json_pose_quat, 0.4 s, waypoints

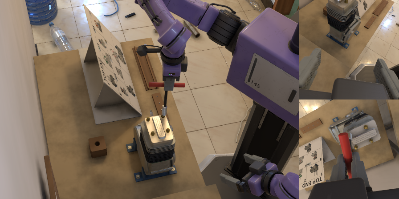R 354 -244 463, 0 0 -100, 75 66 0, 13. L 395 63 365, -10 -80 -59, -99 13 0, 94. Base. Camera 1100 268 1592, -47 -37 -80, -66 75 5
{"right": {"position": [0.354, -0.244, 0.463], "rotation": [0.002, -0.412, -0.911, 0.000], "gripper": 0.013}, "left": {"position": [0.395, 0.063, 0.365], "rotation": [0.339, 0.588, -0.670, 0.299], "gripper": 0.094}, "base": [0.000, 0.000, 0.000]}

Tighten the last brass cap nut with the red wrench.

{"right": {"position": [0.354, -0.246, 0.463], "rotation": [0.001, -0.074, -0.997, 0.001], "gripper": 0.005}, "left": {"position": [0.395, 0.064, 0.364]}}
